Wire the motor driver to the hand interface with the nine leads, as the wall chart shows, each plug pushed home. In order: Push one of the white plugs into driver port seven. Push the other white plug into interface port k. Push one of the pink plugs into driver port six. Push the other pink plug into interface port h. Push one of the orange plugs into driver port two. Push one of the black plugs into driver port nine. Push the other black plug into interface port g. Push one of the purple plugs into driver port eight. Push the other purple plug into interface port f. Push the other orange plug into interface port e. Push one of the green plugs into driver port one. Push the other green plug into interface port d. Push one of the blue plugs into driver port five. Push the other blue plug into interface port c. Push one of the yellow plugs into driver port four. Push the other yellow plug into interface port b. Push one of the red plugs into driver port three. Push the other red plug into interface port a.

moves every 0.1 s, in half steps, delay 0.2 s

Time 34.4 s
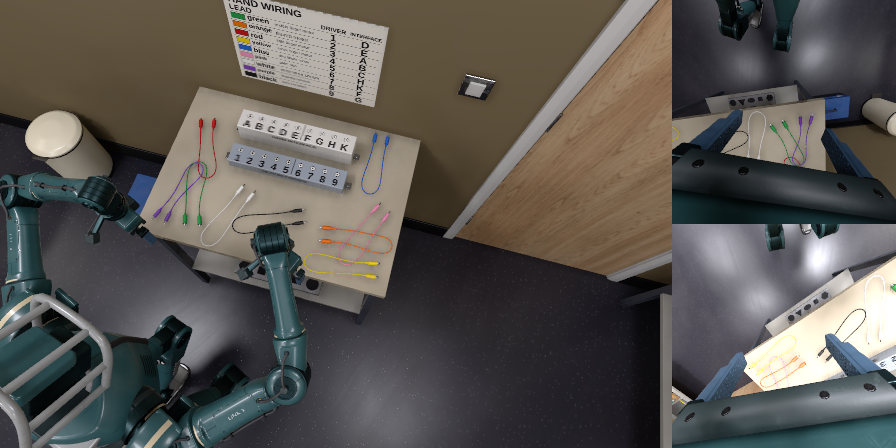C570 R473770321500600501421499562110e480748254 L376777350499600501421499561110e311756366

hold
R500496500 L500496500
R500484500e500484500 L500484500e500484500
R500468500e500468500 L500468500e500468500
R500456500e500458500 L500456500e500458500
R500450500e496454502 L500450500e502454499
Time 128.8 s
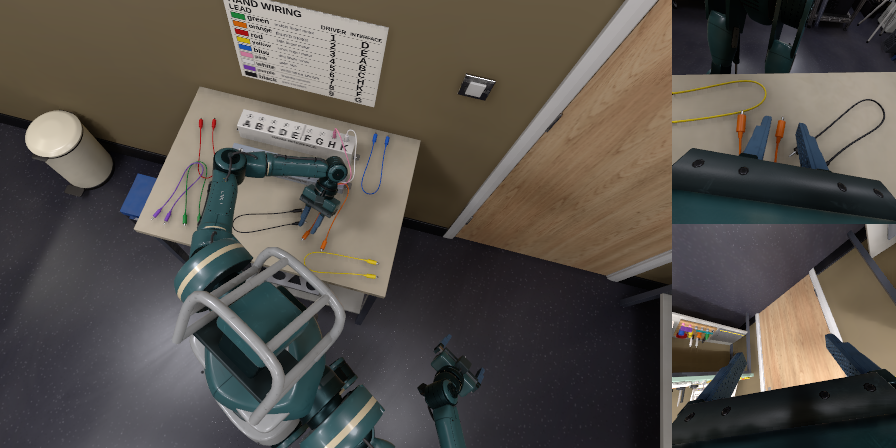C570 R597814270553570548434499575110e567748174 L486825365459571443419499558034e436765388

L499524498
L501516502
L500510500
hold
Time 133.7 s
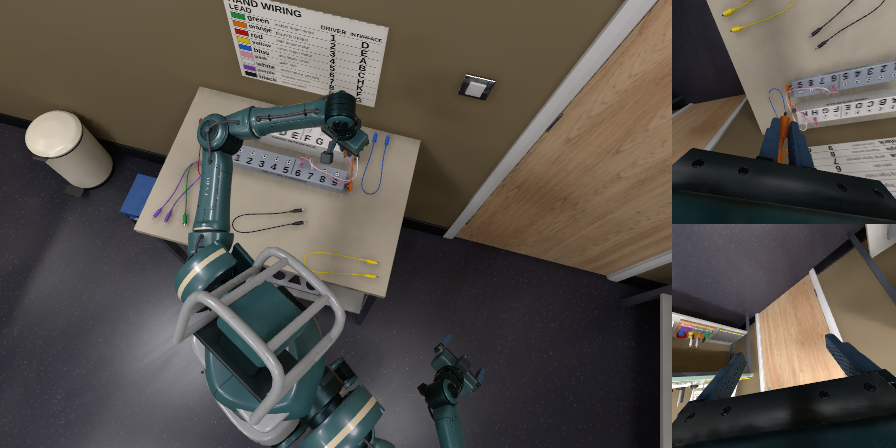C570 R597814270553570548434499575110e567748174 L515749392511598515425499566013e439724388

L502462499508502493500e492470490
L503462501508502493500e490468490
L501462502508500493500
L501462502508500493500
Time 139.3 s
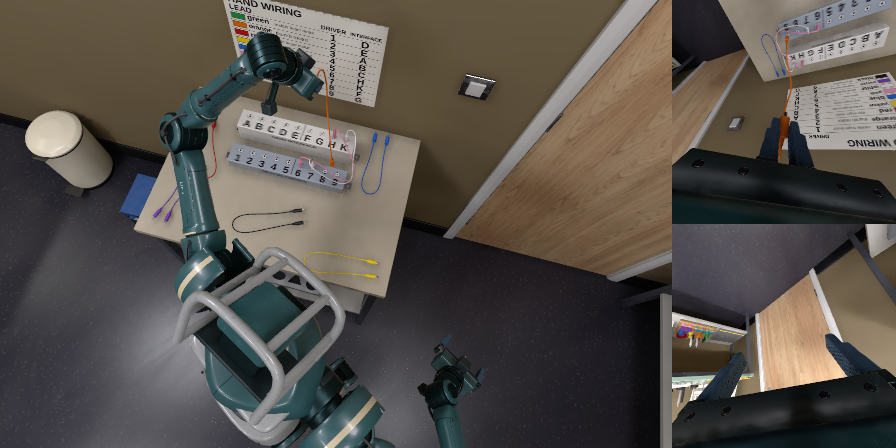C570 R597814270553570548434499575110e567748174 L495705408537585539430498572013e422712382

hold
hold
hold
hold
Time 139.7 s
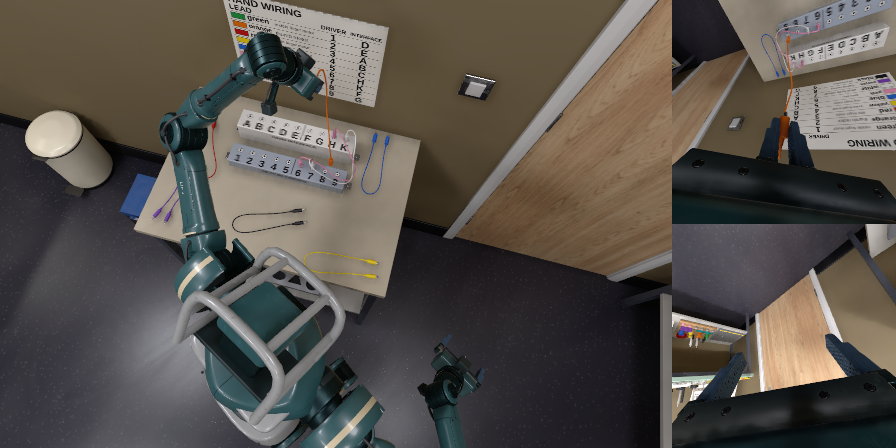C570 R597814270553570548434499575110e567748174 L495705408537585539430498572013e422712382

hold
hold
hold
hold
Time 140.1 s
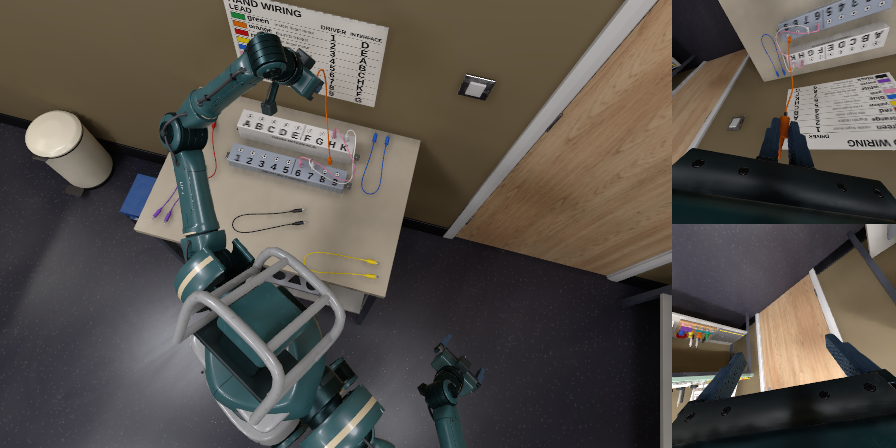C570 R597814270553570548434499575110e567748174 L495705408537585539430498572013e422712382

hold
hold
hold
hold
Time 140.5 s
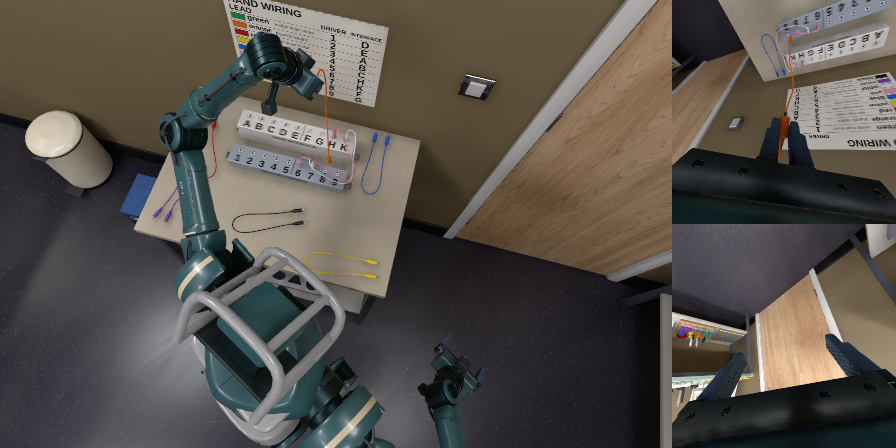C570 R597814270553570548434499575110e567748174 L495705408537585539430498572013e422712382

hold
hold
hold
hold
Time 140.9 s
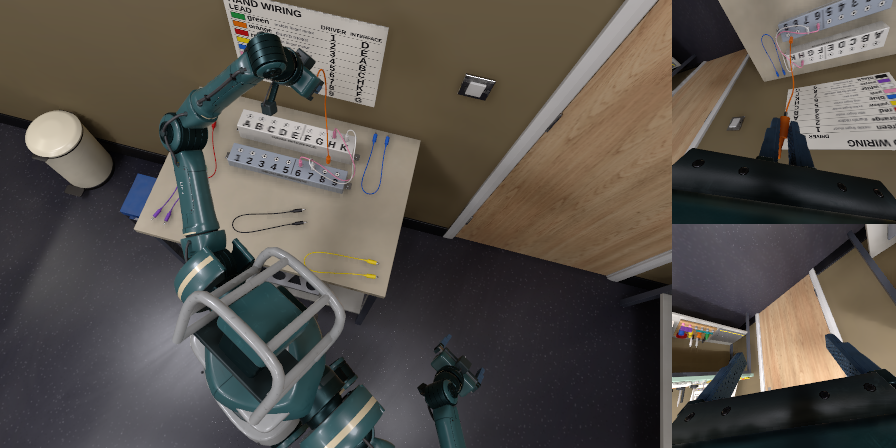C570 R597814270553570548434499575110e567748174 L495705408537585539430498572013e422712382

hold
hold
hold
hold
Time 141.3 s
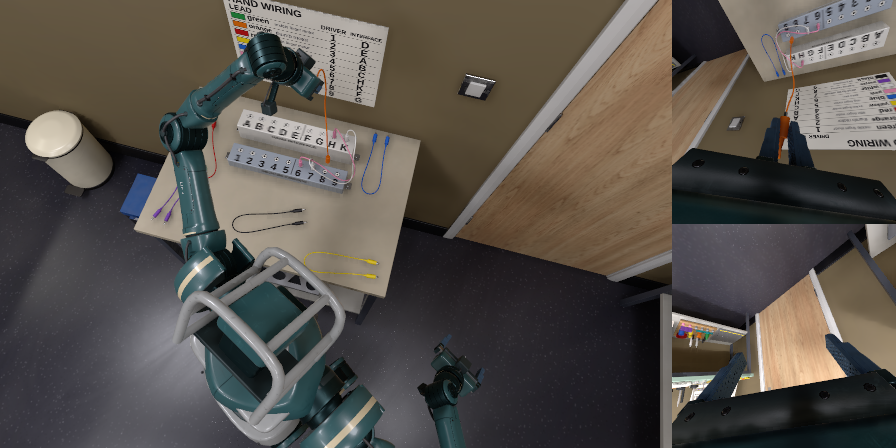C570 R597814270553570548434499575110e567748174 L495705408537585539430498572013e422712382

hold
hold
L485490490504506495500
L471478477509512491500
L463474475509514488500
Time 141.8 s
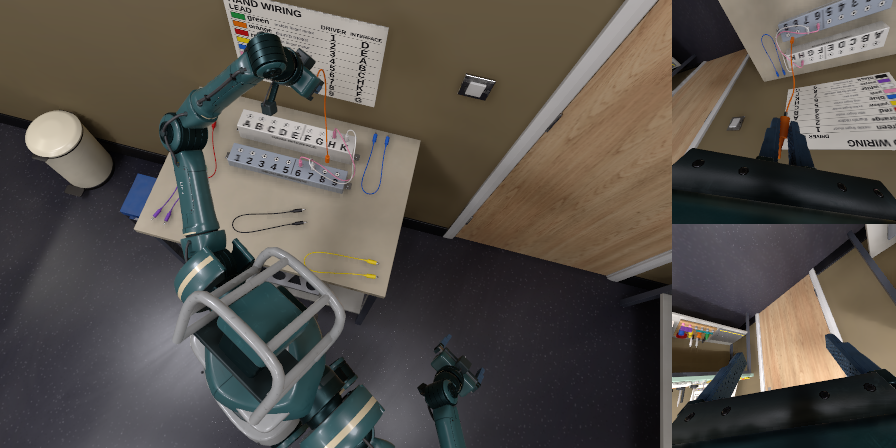C570 R597814270553570548434499575110e567748174 L495705408537585539430498572013e422712382

L461478478508512489500
L458484482507512492500
L456490486505512493500
L453498489503512494500
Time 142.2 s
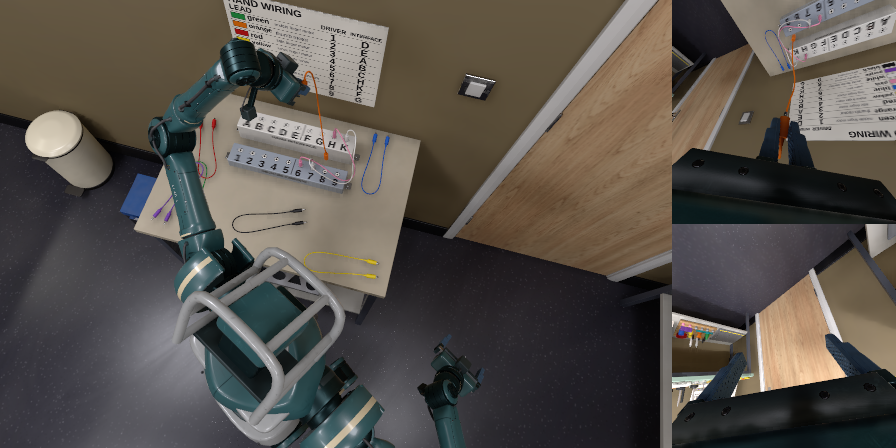C570 R597814270553570548434499575110e567748174 L487700403547579540437498578013e414715382

L451506495503510496500
L452512499503508496500
L453516501501508497500
L454520503502508499500
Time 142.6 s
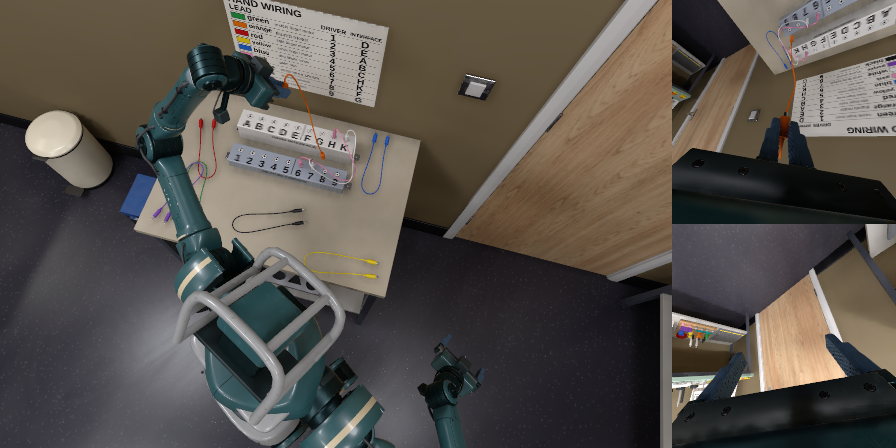C570 R597814270553570548434499575110e567748174 L477700400554575538444498583013e405721381

L454522503502506499500
L455522504501506497500
L455522504499506498500
L456522504500506500500
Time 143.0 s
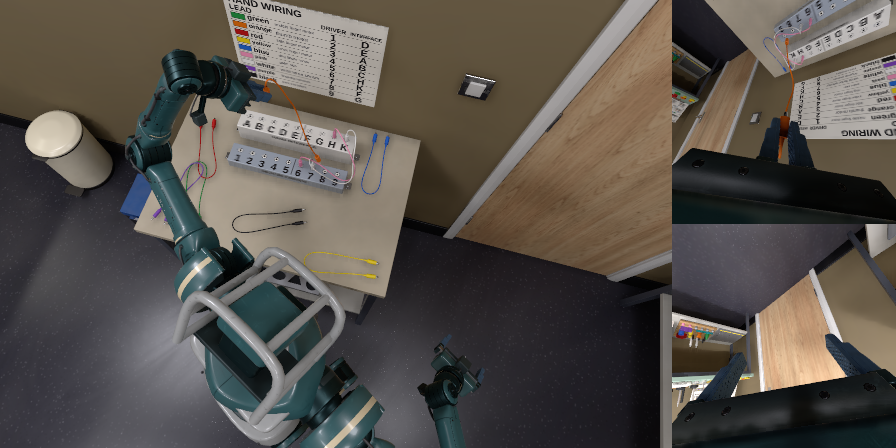C570 R597814270553570548434499575110e567748174 L466704401558573536448498586013e397728379

L455522502502506499500
L454522503
L454520503500504500500
L454520500500506500500
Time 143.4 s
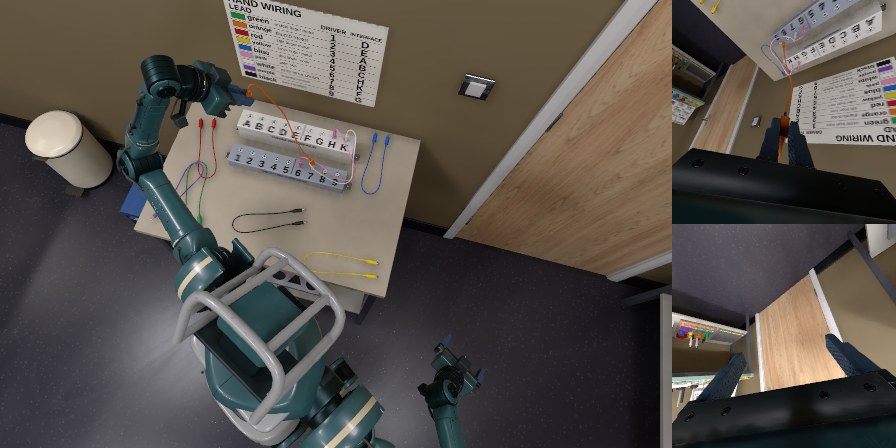C570 R597814270553570548434499575110e567748174 L456709401561572534453498588013e390736376

L453518498501506497500
L451516495501506497500
L450516493500506500500
L450516493500506500500
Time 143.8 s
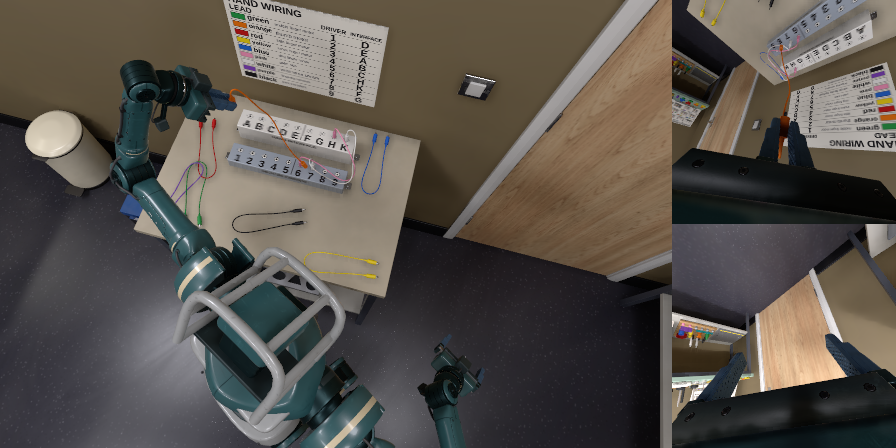C570 R597814270553570548434499575110e567748174 L446713402563571532456498590013e384742372

L452516492500506500500
L452516492499504498500
L453514489501504497500e477520474
L452514488502506499500e470514466
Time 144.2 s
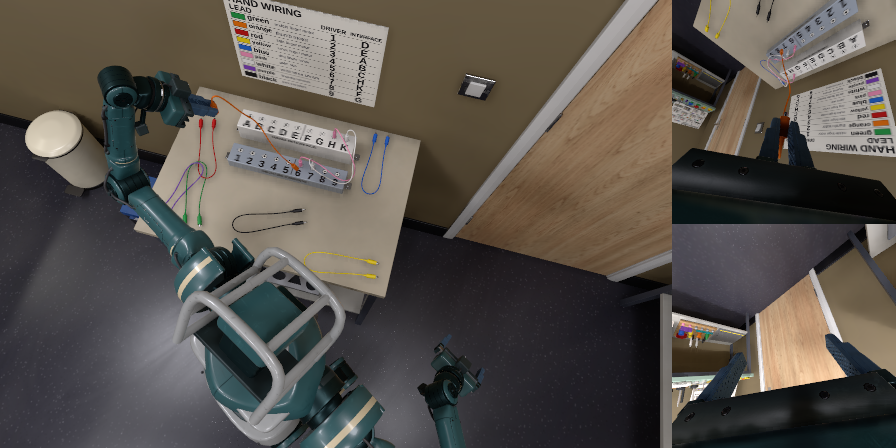C570 R597814270553570548434499575110e567748174 L435717400564571529460498592013e379748367

L452514488500506500500e470510462
L454514487e473508463
L453514485500504500500e471508459
L453512485502504499500e472506458
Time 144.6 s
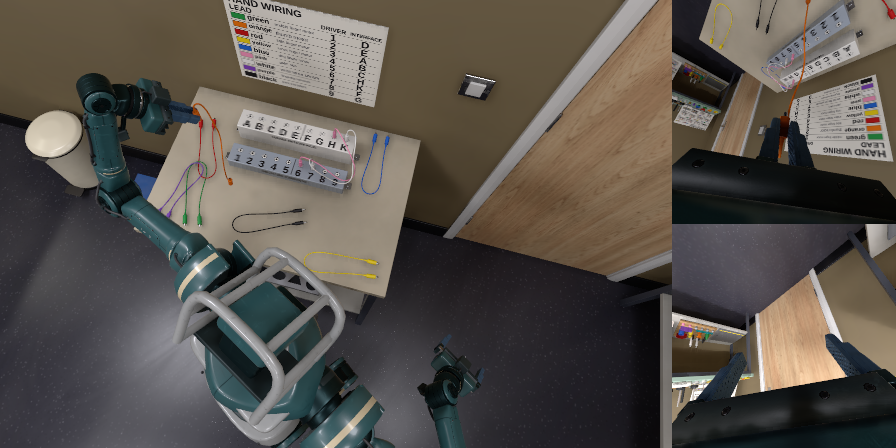C570 R597814270553570548434499575110e567748174 L424720397566570527464499593013e373751361

L455510484502504499500e475504459
L462510484500504500500e478502460
L467510486
L476506490500502500500e487500477
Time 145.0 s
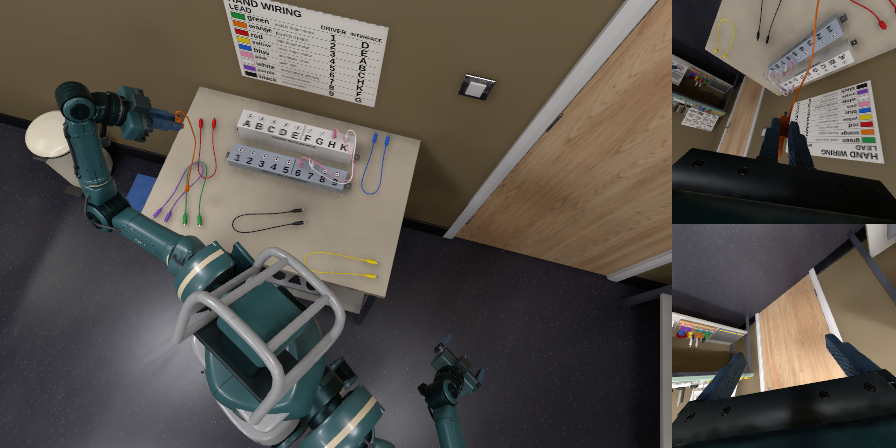C570 R597814270553570548434499575110e567748174 L414723394568569525467498594013e367753351

L483504494
L491500496
hold
hold
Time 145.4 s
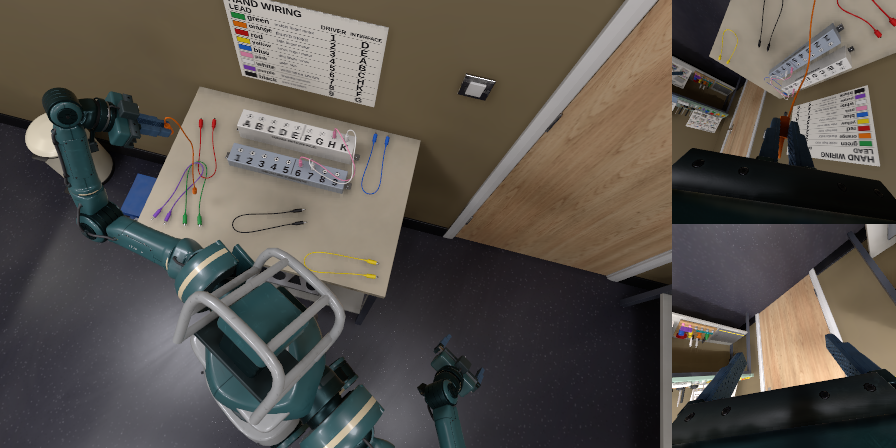C570 R597814270553570548434499575110e567749174 L408724391568569524468498595013e364753346

hold
hold
hold
hold
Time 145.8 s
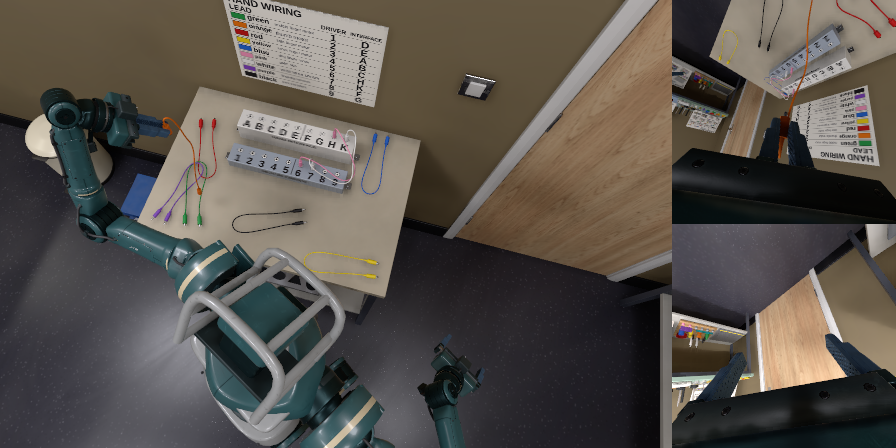C570 R597814270553570548434499575110e566749174 L408724391568569524468498595013e364753346

hold
hold
hold
hold
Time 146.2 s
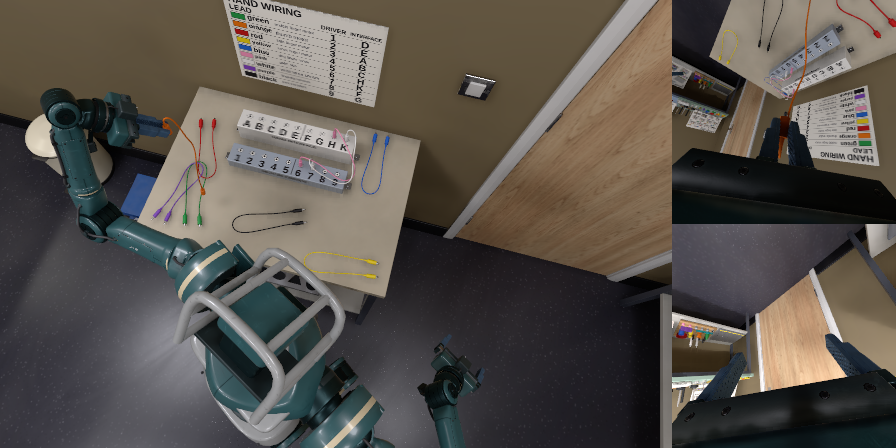C570 R597814270553570548434499575110e566749174 L408724391568569524468498595013e364753346

hold
hold
hold
hold
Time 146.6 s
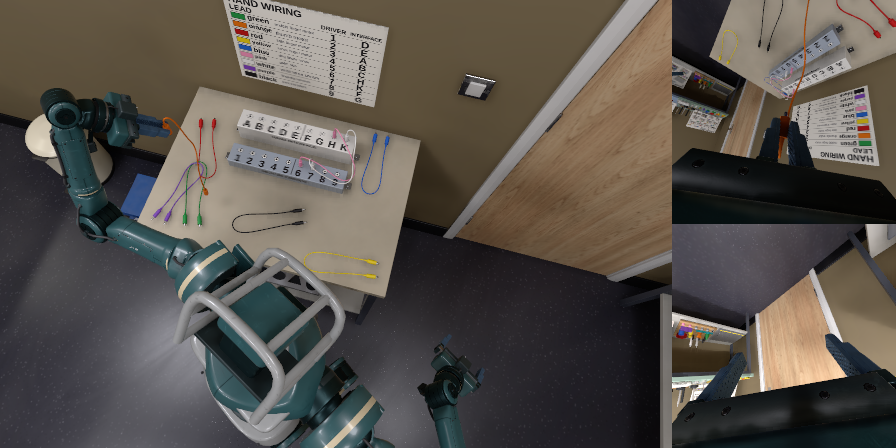C570 R597814270553570548434499575110e566749174 L408724391568569524468498595013e364753346

hold
hold
hold
hold
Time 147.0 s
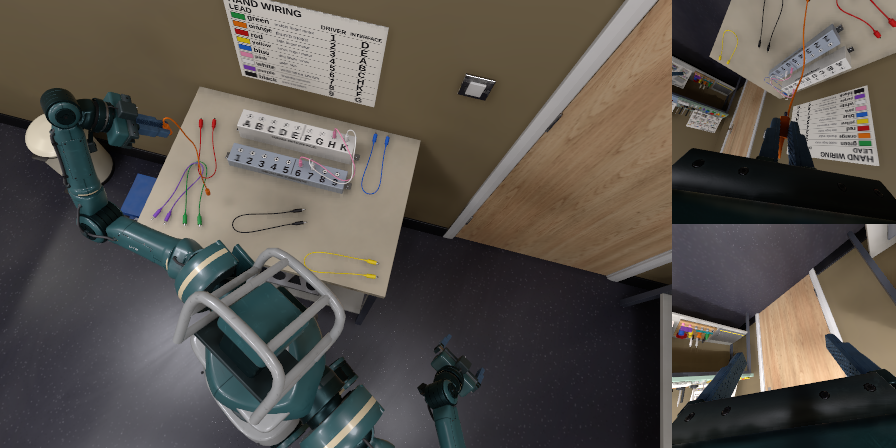C570 R597814270553570548434499575110e566749174 L408724391568569524468498595013e364753346

hold
hold
hold
hold
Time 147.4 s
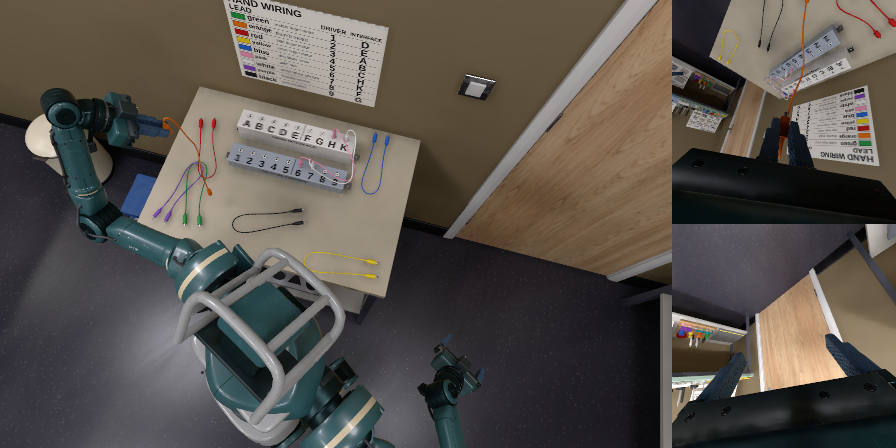C570 R597814270553570548434499575110e566749174 L408724391568569524468498595013e364753346

hold
hold
hold
hold
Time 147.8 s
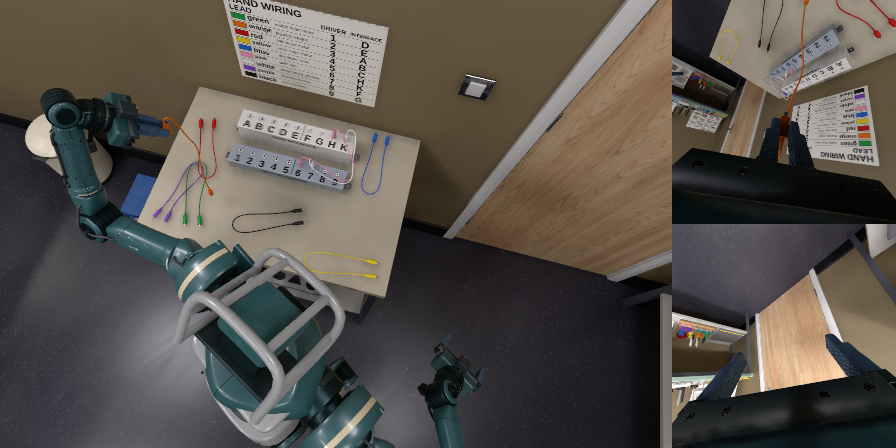C570 R597814270553570548434499575110e566749174 L408724391568569524468498595013e364753346

hold
hold
hold
hold
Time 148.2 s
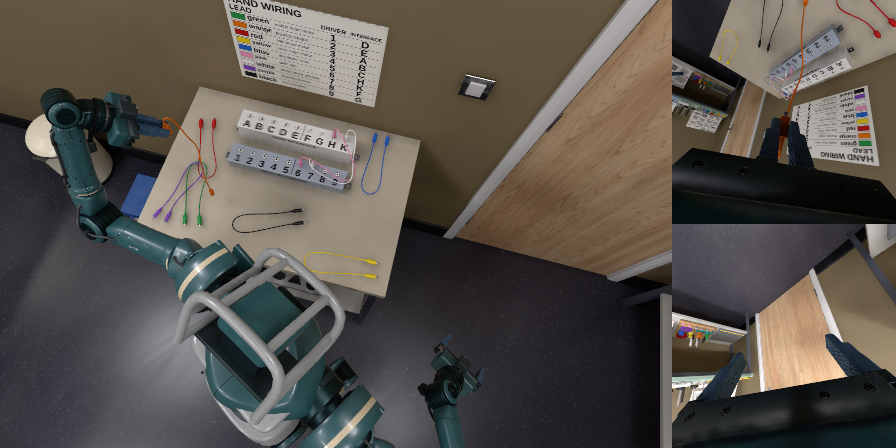C570 R597814270553570548434499575110e566749174 L408724391568569524468498595013e364753346

hold
hold
hold
hold
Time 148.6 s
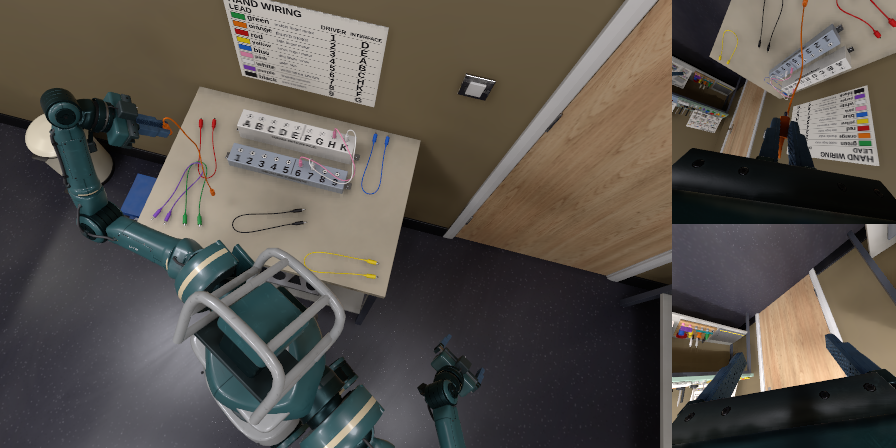C570 R597814270553570548434499575110e566749174 L408724391568569524468498595013e364753346

hold
hold
hold
L500526500e483502461
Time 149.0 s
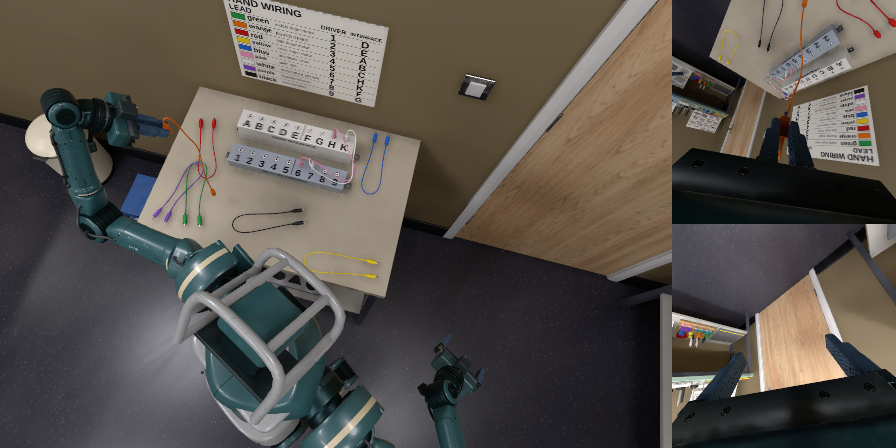C570 R597814270553570548434499575110e566749174 L408724391568569524468498595013e364753346

L501554502e473506430
L500562500498500501500e475504425
L501560502e481500433
L500560504501498502500
